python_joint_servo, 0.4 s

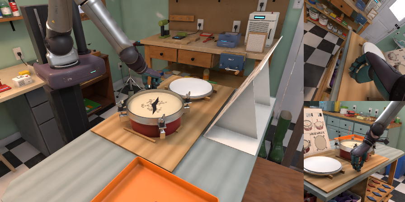R joints 1 40 30 119 61 17 -123, 377 263 31, 0 0 -100, 8 100 0, 0, tips 16 38 124, 24 53 125, 7 53 126, -10 43 56, -22 42 51. Torso joints 755. Base. Camera 1024 -319 469, -64 58 -50, 69 72 -5
arm.servo_j([0.009, 0.693, 0.515, 2.078, 1.066, 0.292, -2.148])
arm.gripper.move(0.000)
arm.move_thumb(0.016, 0.038, 0.124)
arm.move_index(0.024, 0.053, 0.125)
arm.move_middle(0.007, 0.053, 0.126)
arm.move_ring(-0.010, 0.043, 0.056)
arm.move_little(-0.022, 0.042, 0.051)
torso.move(0.755)
base.move(0.000, 0.000, 0.000)

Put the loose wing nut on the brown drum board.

arm.servo_j([0.010, 0.698, 0.515, 2.075, 1.065, 0.291, -2.151])
arm.gripper.move(0.031)
arm.move_thumb(0.015, 0.019, 0.124)
arm.move_index(0.024, 0.066, 0.125)
arm.move_middle(0.007, 0.067, 0.125)
arm.move_ring(-0.010, 0.040, 0.062)
arm.move_little(-0.022, 0.039, 0.056)
